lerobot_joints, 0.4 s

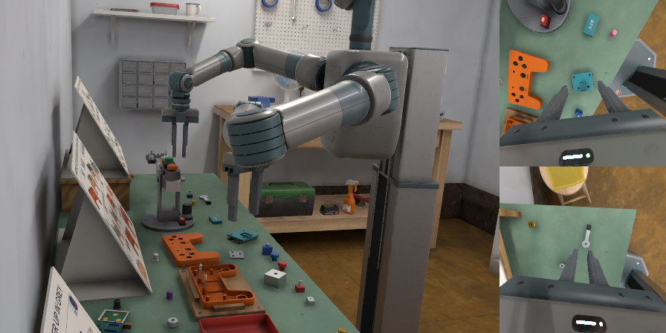R joints 108 57 -123 105 95 -70 128, 576 -386 104, 0 0 -100, -99 -11 0, 23. L joints 76 46 -91 143 75 -91 -128, 373 186 73, 0 0 -100, -72 -70 0, 74. Torso joints 678. Base. Camera 478 1505 503, -8 -97 -22, -100 7 6
{"right_j1.pos": 107.9, "right_j2.pos": 57.0, "right_j3.pos": -123.0, "right_j4.pos": 104.8, "right_j5.pos": 94.8, "right_j6.pos": -70.1, "right_j7.pos": 127.8, "right_grip.pos": 18, "left_j1.pos": 75.9, "left_j2.pos": 46.2, "left_j3.pos": -91.1, "left_j4.pos": 143.4, "left_j5.pos": 75.0, "left_j6.pos": -90.9, "left_j7.pos": -128.5, "left_grip.pos": 58, "t1.pos": 678.1, "forward.pos": 0.0, "left.pos": 0.0, "turn_left.pos": 0.0}

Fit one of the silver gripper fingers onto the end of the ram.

{"right_j1.pos": 104.8, "right_j2.pos": 60.1, "right_j3.pos": -123.5, "right_j4.pos": 102.5, "right_j5.pos": 92.9, "right_j6.pos": -68.1, "right_j7.pos": 124.1, "right_grip.pos": 18, "left_j1.pos": 75.9, "left_j2.pos": 46.2, "left_j3.pos": -91.1, "left_j4.pos": 143.3, "left_j5.pos": 75.0, "left_j6.pos": -91.0, "left_j7.pos": -128.5, "left_grip.pos": 58, "t1.pos": 678.2, "forward.pos": 0.0, "left.pos": -0.1, "turn_left.pos": 0.0}
